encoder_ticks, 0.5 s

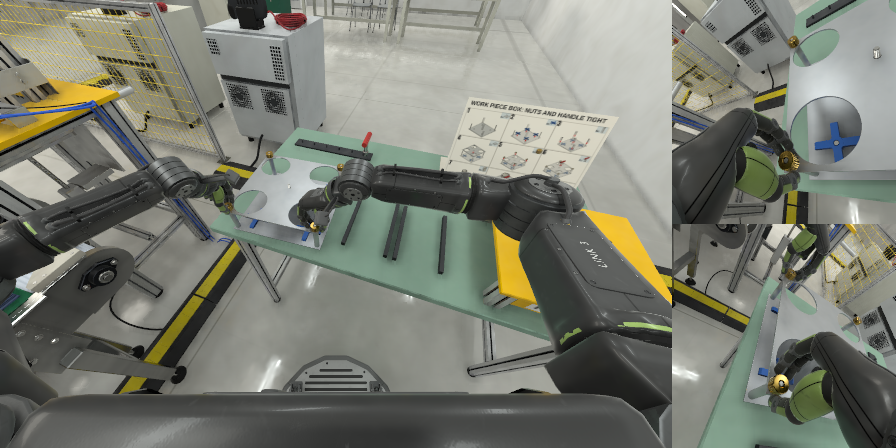R joints 78 21 -91 95 67 -50 19, 477 58 105, -1 0 -100, 51 86 0, 25, tips 15 27 125, 24 67 125, 6 67 126, -10 40 65, -21 39 57. L joints 68 61 -77 100 48 -61 56, 551 321 106, 1 -1 -100, -99 -15 -1, 26, tips 15 -26 124, 23 -67 125, 7 -67 125, -10 -40 66, -21 -39 59. Torso joints 430. Base. Head 0 52. Camera 98 2 592, 62 0 -79, 0 -100 0
2936,2292,1017,3130,2812,1475,2269,25,15,27,125,24,67,125,6,67,126,-10,40,65,-21,39,57,2826,2740,1167,3186,2598,1350,2687,26,15,-26,124,23,-67,125,7,-67,125,-10,-40,66,-21,-39,59,430,0,0,2048,2047,2636

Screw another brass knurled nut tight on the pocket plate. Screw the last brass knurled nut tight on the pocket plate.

2943,2292,1007,3138,2796,1474,2310,2,16,46,120,23,57,124,6,57,123,-10,40,63,-21,39,58,2824,2748,1166,3186,2609,1373,2650,2,17,-44,119,22,-57,123,6,-58,122,-9,-40,64,-21,-39,57,430,0,0,2048,2047,2636
